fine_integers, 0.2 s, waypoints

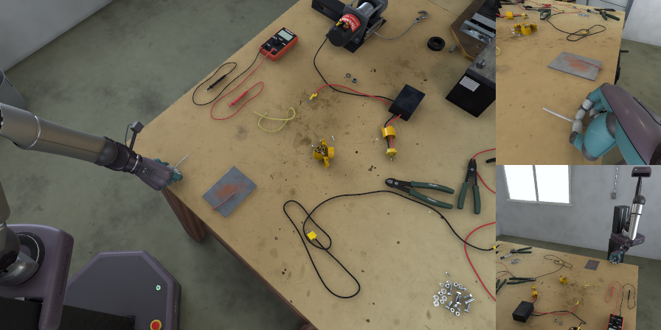R 334 -379 4, 38 -35 -86, -67 -74 1, 0, tips 18 37 106, 19 51 109, 7 45 63, -10 43 56, -22 42 51. Camera -154 -597 1036, 44 -1 -90, -4 -100 -1
33425,-37858,439,26619,-10182,7293,0,1818,3698,10636,1902,5144,10851,682,4460,6291,-999,4282,5577,-2206,4171,5079

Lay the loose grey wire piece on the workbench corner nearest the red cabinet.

33420,-37819,-64,26647,-10181,7300,0,1868,3798,10586,1951,5043,10855,682,4465,6289,-1010,4301,5571,-2167,4174,5067
